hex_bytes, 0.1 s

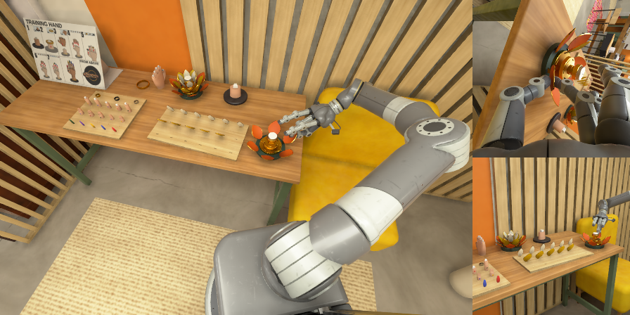R 251 702 596, -75 63 -21, -59 -78 -22, 0, tips 0 -12 175, 30 95 176, 0 8 178, -30 94 176. Base. Head -10 56. Camera 771, 0 83 56, 100 0 0

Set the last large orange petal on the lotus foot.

7FD7FA81A800800800FFF800800800800800800800800800800800800800800800800800
